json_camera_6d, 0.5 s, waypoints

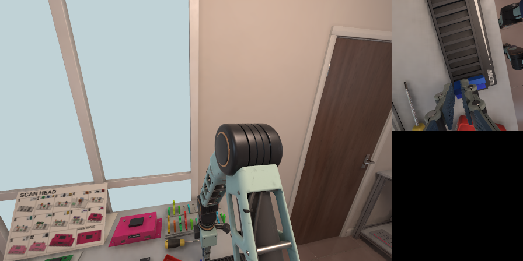R 41 543 568, 0 96 27, 18 27 -95, 13. Base. Camera 758, 0 -96 -28
{"arm": {"position": [0.041, 0.543, 0.568], "rotation": [0.983, -0.047, 0.176, 0.182, 0.268, -0.946], "gripper": 0.013}, "base": [0.000, 0.000, 0.000]}

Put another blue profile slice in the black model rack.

{"arm": {"position": [0.041, 0.545, 0.567], "rotation": [0.983, -0.047, 0.177, 0.183, 0.269, -0.946], "gripper": 0.008}, "base": [0.000, 0.000, 0.000]}
